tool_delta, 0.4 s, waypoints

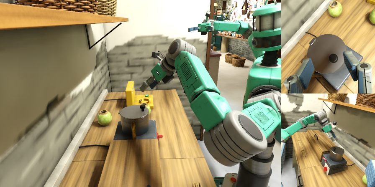R 356 73 1141, -50 7 -86, -86 1 50, 116. L 14 268 719, -57 72 39, 65 12 75, 52. Base. Camera 1476, -2 38 93, 100 6 0

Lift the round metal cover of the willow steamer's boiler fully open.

R500500500 L477506541493457486500 B500500500
